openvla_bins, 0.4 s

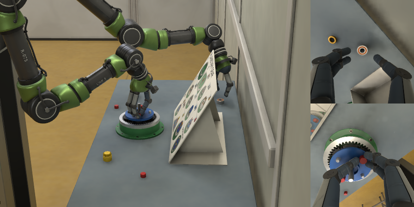R -60 35 1870, -9 93 35, -68 20 -70, 10, tips 0 -14 145, 12 12 146, -12 13 146. L 273 -54 2124, 2 92 40, 54 32 -78, 51, tips 0 35 145, 12 -34 146, -12 -33 147. Base. Camera 852, -2 -92 -39

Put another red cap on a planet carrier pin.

128 128 128 128 128 128 45 128 123 129 128 128 128 128 129 128 128 128 128 128 128 128 104 128 128 128 128 128 128 128 128 128 128 128 128
